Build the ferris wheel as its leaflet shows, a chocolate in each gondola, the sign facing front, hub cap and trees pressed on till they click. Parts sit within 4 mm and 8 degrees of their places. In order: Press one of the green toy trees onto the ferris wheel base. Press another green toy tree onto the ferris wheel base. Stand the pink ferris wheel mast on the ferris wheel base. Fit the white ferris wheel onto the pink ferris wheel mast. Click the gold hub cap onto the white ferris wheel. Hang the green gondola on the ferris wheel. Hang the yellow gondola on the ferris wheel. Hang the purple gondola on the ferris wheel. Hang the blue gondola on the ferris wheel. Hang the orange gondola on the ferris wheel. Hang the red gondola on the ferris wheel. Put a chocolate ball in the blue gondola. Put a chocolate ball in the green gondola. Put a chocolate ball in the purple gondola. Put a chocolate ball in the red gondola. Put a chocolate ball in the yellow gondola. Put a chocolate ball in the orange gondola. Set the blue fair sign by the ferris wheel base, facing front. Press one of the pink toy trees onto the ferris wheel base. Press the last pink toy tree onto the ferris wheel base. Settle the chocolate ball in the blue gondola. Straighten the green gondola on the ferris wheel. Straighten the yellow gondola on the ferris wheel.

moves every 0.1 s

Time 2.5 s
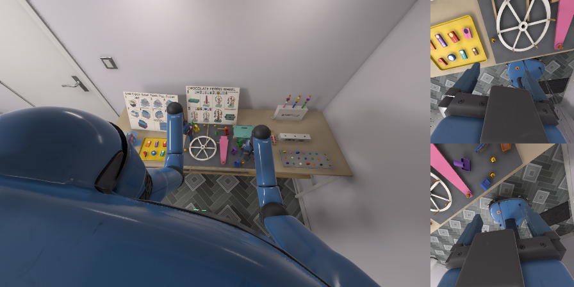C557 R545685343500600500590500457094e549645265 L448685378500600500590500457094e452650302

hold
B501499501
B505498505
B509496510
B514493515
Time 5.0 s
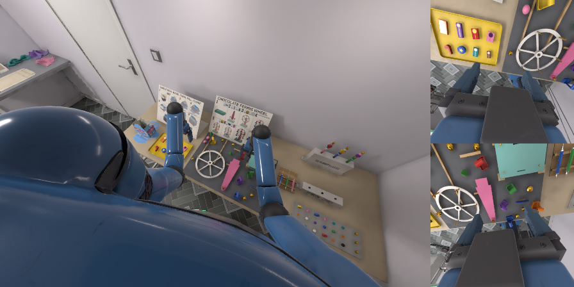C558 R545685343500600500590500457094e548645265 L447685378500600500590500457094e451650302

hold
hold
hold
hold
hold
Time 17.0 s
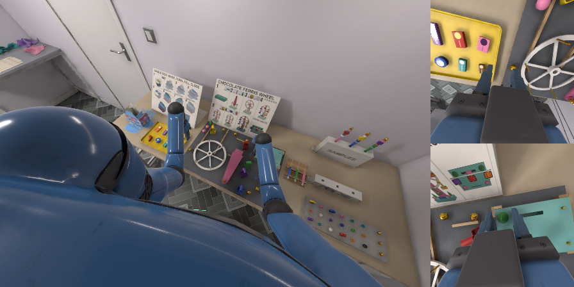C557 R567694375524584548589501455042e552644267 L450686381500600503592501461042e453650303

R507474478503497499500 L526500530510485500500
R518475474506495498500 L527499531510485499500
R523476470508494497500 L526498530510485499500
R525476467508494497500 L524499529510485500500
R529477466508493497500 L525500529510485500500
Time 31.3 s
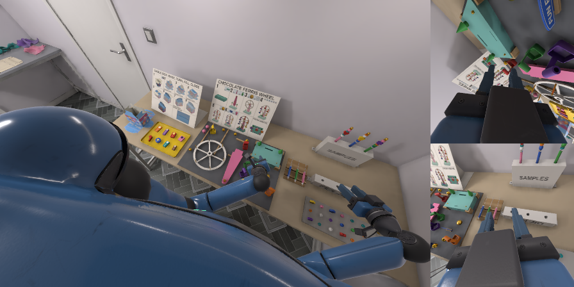C557 R636657295509553584599500489042e560656223 L553681340522563575412546488034e465656271

L478499489507513510500
L475500488507513510500
L471503487507513511500
L466505484508513510500
L461506482508513510500
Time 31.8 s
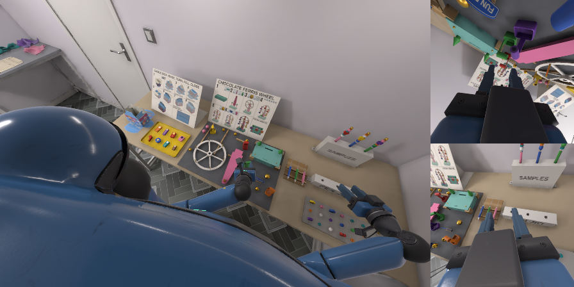C557 R636657295509553584599500489042e560656223 L537682332529557577405526517034e444656264

L459505482507512510500
L458504482507513510500
L459505482507513510500
L463508482506512510500
L475516488505508507500
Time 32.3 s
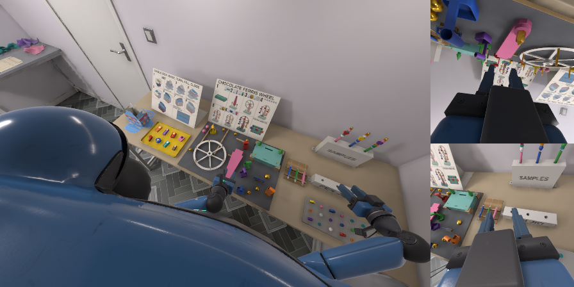C557 R636657295509553584599500489042e561656224 L515685322537554576409504542034e416648257

L487522495503504503500
L495515499
L499505500
hold
hold
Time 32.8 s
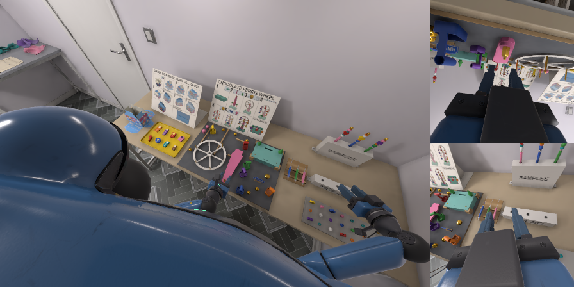C557 R636657295509553584599500489042e560656223 L511691320539553576411500545034e412646257

L500507499
L500514498
L500514498
L500512499
L500510499
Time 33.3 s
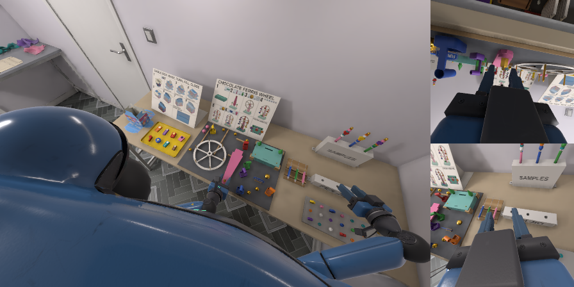C557 R636657295509553584599500489042e560656223 L511697320539553576411500545034e413647258

L500508499
L499505500
hold
L500500500
hold
L500500500500500500474
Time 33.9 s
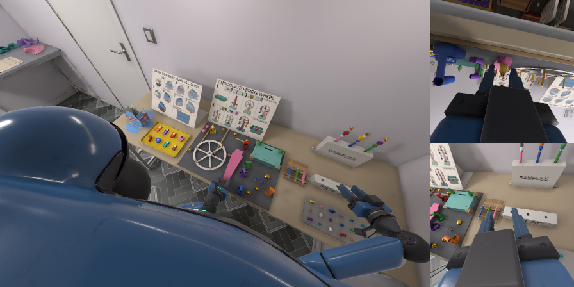C557 R636657295509553584599500489042e560656223 L511700320539553576411500545034e414647258

hold
hold
hold
hold
L500499500
hold
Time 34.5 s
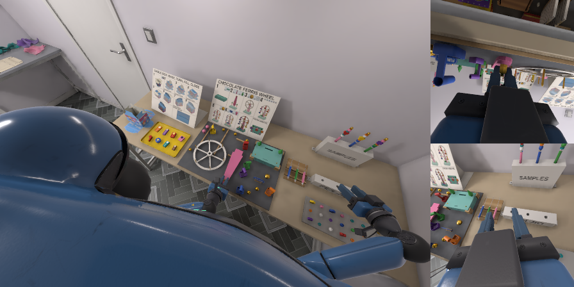C557 R636657295509553584599500489042e560656223 L511700320539553576411500545013e413647258

L500495499
L499489499
L500482500
L500478501
L500485500
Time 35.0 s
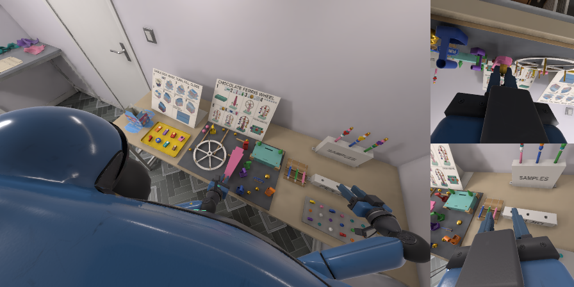C557 R636657295509553584599500489042e560656223 L511692319539553575411500545013e412646257

hold
hold
hold
L503494503497495495500
L507488506494490489500
L509485507494488488500
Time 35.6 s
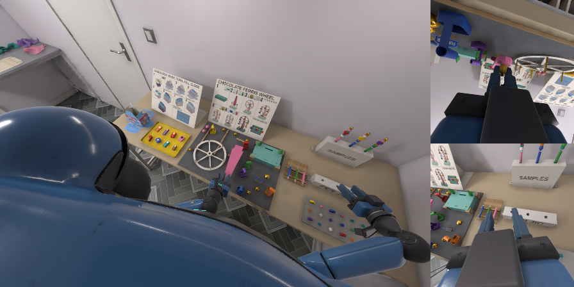C557 R636657295509553584599500489042e561656223 L513689321537554576408510538013e414647257

L508485507494488488500
L509486506494488488500
L509487506494488488500
L508488506494488488500
L508487506494488488500
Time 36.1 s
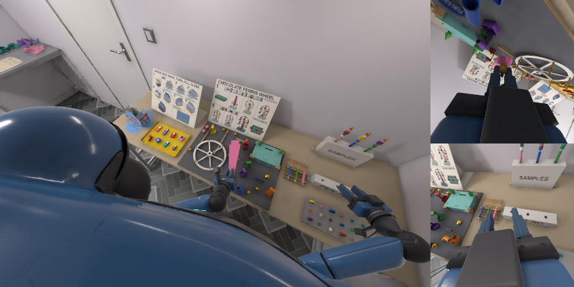C557 R636657295509553584599500489042e560656223 L517682324532555577407535513013e421651259

L508486505494488488500
L508487505494488488500
L508487505494488488500
L507486505494488488500
L508486505494488488500
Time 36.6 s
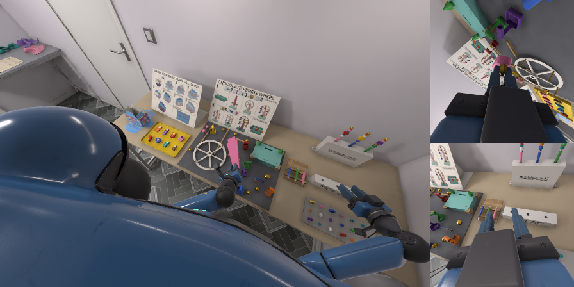C557 R636657295509553584599500489042e560656223 L522674327526558577418556487013e430654260

L509487505494488488500
L509487505494488488500
L509486505494488488500
L509486505494488488500
L509486505494489488500
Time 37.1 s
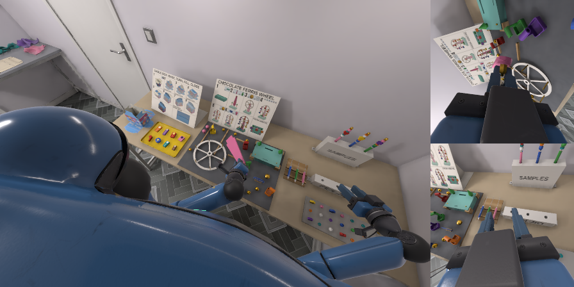C557 R636657295509553584599500489042e560656223 L527667330522561576439570462013e441656263

L509487505493489489500
L509488506493488488500
L509488506494488488500
L508487505494488488500
L507487505494488488500
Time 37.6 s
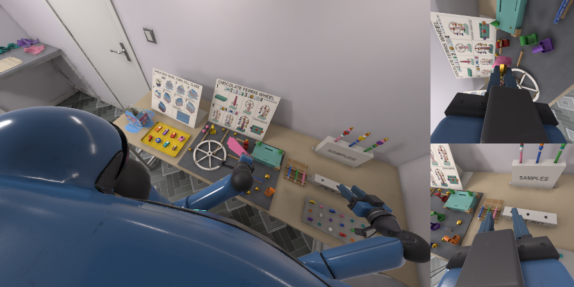C557 R636657295509553584599500489042e560656223 L532660333520566572468574441013e453657267

L507487505494488488500
L508487505494488488500
L509486506494488489500
L510486506494488489500
L511487506494488488500
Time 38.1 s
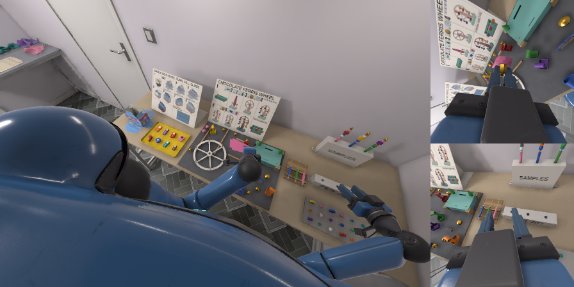C557 R636657295509553584599500489042e560656223 L536653336519570568500570428013e464656271

L511488506494488488500
L511489506494488488500
L513489507494488488500
L515488508494488488500
L516488509494488489500
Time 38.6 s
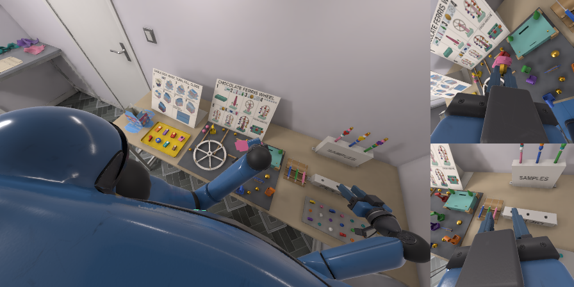C557 R636657295509553584599500489042e561656223 L544646340520574564533557424013e476654277

L518490510493488489500
L518491511493488488500
L519491512494488488500
L520492512494488489500
L522493513494488489500
